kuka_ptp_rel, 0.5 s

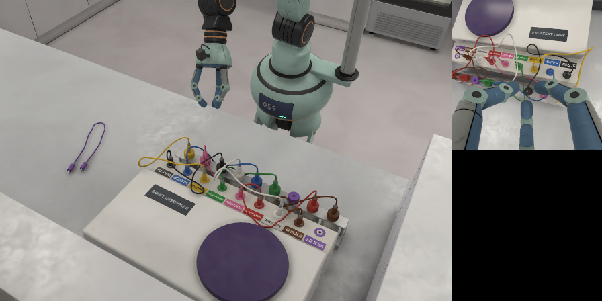R joints 6 8 95 27 42 90, 580 19 320, 53 25 -81, -24 -87 -42, 24, tips 0 -20 147, 18 10 147, -17 10 146. Torso joints 298. Base. Camera 1347 487 1027, -62 -35 -70, -49 87 1

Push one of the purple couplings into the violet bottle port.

PTP_REL {A1 11.65, A2 4.24, A3 -1.24, A4 8.50, A5 -1.15, A6 1.57}
GRIP(24.0)
